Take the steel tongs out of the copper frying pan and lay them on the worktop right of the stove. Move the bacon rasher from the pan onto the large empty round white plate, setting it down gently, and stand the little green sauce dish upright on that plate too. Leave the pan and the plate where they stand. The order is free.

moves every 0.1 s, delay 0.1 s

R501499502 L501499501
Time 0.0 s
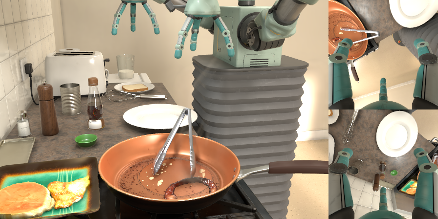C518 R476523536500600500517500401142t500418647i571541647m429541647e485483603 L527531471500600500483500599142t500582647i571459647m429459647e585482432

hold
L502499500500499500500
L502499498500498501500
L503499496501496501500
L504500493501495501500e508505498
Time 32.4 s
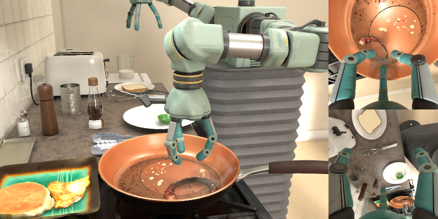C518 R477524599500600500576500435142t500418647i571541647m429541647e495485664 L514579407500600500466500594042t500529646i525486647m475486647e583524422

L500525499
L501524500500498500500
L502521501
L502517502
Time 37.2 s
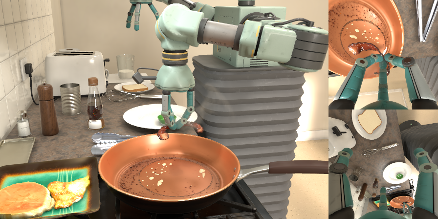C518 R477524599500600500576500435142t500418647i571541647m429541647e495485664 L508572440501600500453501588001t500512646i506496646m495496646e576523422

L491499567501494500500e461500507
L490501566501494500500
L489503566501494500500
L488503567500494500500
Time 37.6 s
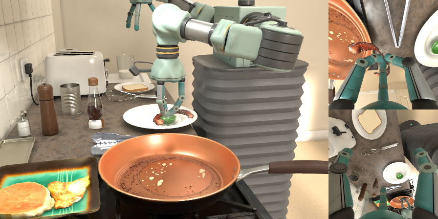C518 R477524599500600500576500435142t500418647i571541647m429541647e495485664 L504572464501600500446501584001t500512646i506496646m495496646e563523424

L489503565500494501500
L491504563500494500500
L490505563501494500500
L489505564501494500500
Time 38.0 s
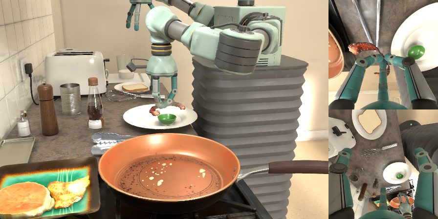C518 R477524599500600500576500435142t500418647i571541647m429541647e495485664 L499574487501600499440501580001t500512646i506496646m495496646e544526431

L488506564501494500500
L489506563500494500500
L489505563500494500500
L489505563500494501500
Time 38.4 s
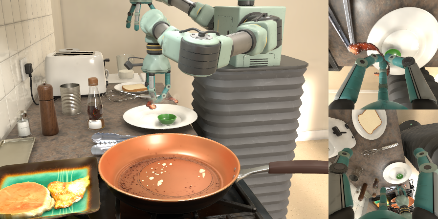C518 R477524599500600500576500435142t500418647i571541647m429541647e495485664 L495576509501600500435501576001t500512646i506496646m495496646e524530444

L489512558500495501500
L491522550501496501500
L494531535e483527532
L497534521501499500500e493530520
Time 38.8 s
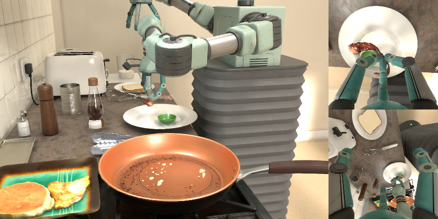C518 R477524599500600499576500435142t500418647i571541647m429541647e495485664 L490582530500600500430500571001t500512646i506496646m495496646e509534462

L499532509
L500527503
L501520501
L502514501
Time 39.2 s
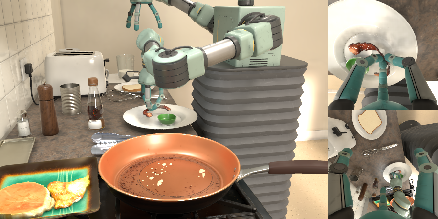C518 R477524599500600499576500435142t500418647i571541647m429541647e495485664 L490593534501600500430501571001t500512646i506496646m495496646e507543467

L501509501
L501507500
L501506500
L501504499
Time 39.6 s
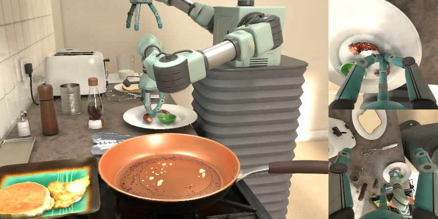C518 R477524599500600499576500435142t500418647i571541647m429541647e495485664 L490597534501600500430500571001t500512646i506496646m495496646e508547467

L501502499
hold
hold
hold
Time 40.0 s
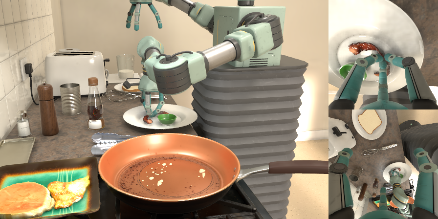C518 R477524599500600499576500435142t500418647i571541647m429541647e495485664 L490598534501600500430500571001t500512646i506496646m495496646e508547467

hold
hold
L501499499
L501499498
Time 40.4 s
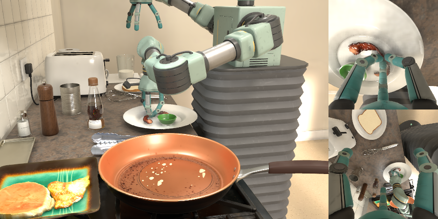C518 R477524599500600499576500435142t500418647i571541647m429541647e495485664 L490598534501600500430500571001t500512646i506496646m495496646e508547467

hold
hold
hold
Lt500491496m510506494
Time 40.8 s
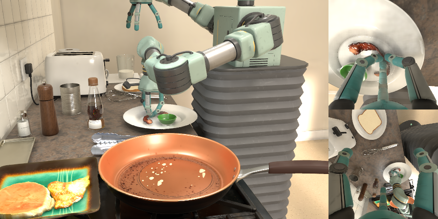C518 R477524599500600499576500435142t500418647i571541647m429541647e495485664 L490599533501600500430500571001t500512646i506496646m495496646e509547467

L502499500t500496497i496503496m504503496
Lt500504499i506497499m493497499
Lt500510500i512493500m486493500
Lt500510501i513493502m486493502
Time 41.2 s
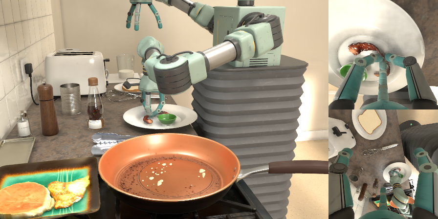C518 R477524599500600499576500435142t500418647i571541647m429541647e495485664 L490599534501600500430500571007t500515645i509494645m492495645e509547467

hold
Li504498501
Li502499500
L501499500i502499500m498499500
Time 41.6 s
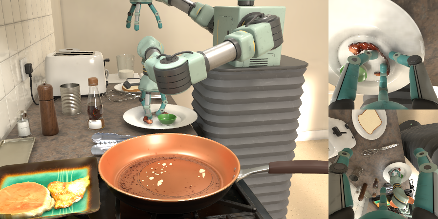C518 R477524599500600499576500435142t500418647i571541647m429541647e495485664 L490598534501600500430500571028t500523647i519489646m481489647e509547467

hold
L502496500m498499500
L502485500i500501500m499499500
L501471500
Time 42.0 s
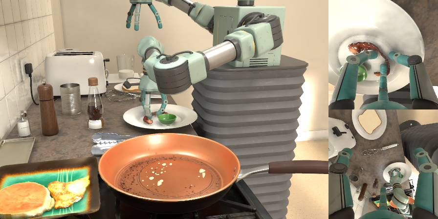C518 R477524599500600499576500435142t500418647i571541647m429541647e495485664 L490598534501600500430500571031t500523647i520488646m479488647e508547467

L502459500m501500500
L503453499
L503448499e493468503
L501444499
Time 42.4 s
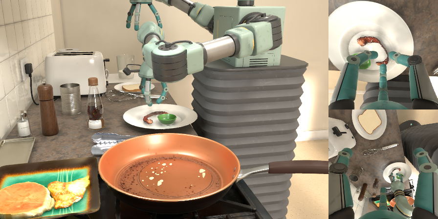C518 R477524599500600499576500435142t500418647i571541647m429541647e495485664 L490584534500600500430500571030t500523647i520489646m480488647e506539466

L501441499
L501440499
L502441500
L502445502
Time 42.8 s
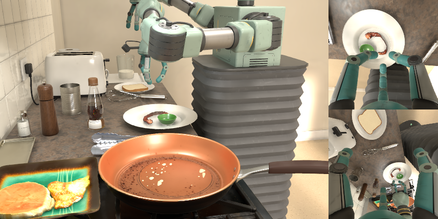C518 R477524599500600499576500435142t500418647i571541647m429541647e495485664 L490563533500600500430500571030t500523647i520489646m480488647e505525467

L501457502
L500471501
L500485500
hold
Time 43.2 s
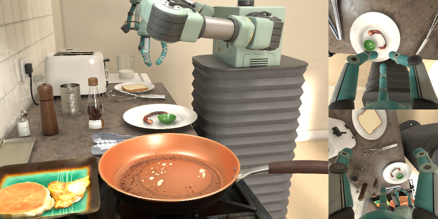C518 R477524599500600499576500435142t500418647i571541647m429541647e495485664 L490549534501600500430500571030t500523647i520489646m480488647e505512469

hold
hold
hold
hold
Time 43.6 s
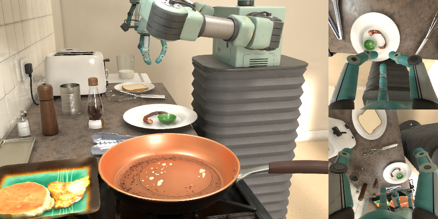C518 R477524599500600499576500435142t500418647i571541647m429541647e495485664 L490548534501600500430500571030t500523647i520489646m480488647e505511469

hold
hold
hold
hold
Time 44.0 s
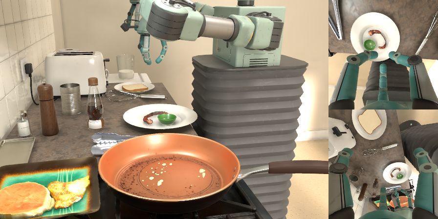C518 R477524599500600499576500435142t500418647i571541647m429541647e495485664 L490548534501600500430500571030t500523647i520489646m480488647e505511469

hold
hold
hold
hold
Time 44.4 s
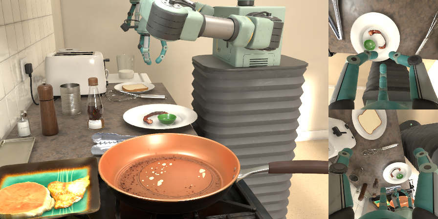C518 R477524599500600499576500435142t500418647i571541647m429541647e495485664 L490548534501600500430500571030t500523647i520489646m480488647e505511469

hold
hold
hold
hold
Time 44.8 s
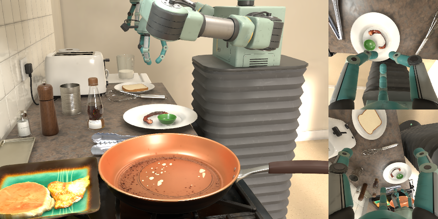C518 R477524599500600499576500435142t500418647i571541647m429541647e495485664 L490548534501600500430500571030t500523647i520489646m480488647e505511469

done
